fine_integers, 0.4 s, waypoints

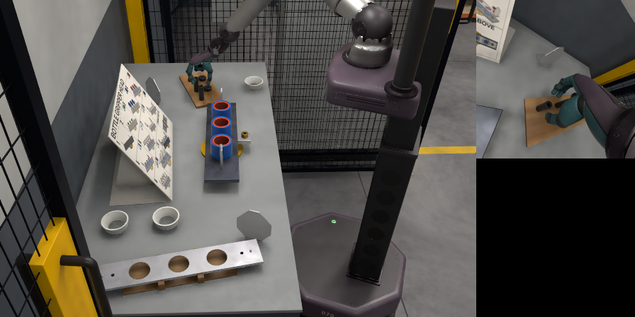R 675 -118 98, 0 1 -100, 99 13 0, 43, tips 15 17 125, 23 76 126, 6 76 125, -10 40 66, -22 39 60. Base. Camera -37 1345 1033, 27 -72 -63, -93 -36 0
67547,-11754,9839,-20707,-23553,-84,4324,1508,1746,12469,2344,7561,12581,628,7578,12507,-978,4043,6589,-2164,3935,5954,0,0,0

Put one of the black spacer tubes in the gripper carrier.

67342,-11703,6717,-20707,-23552,-82,4304,1507,1768,12468,2346,7575,12580,632,7584,12503,-983,4011,6548,-2152,3936,5963,-5,5,0
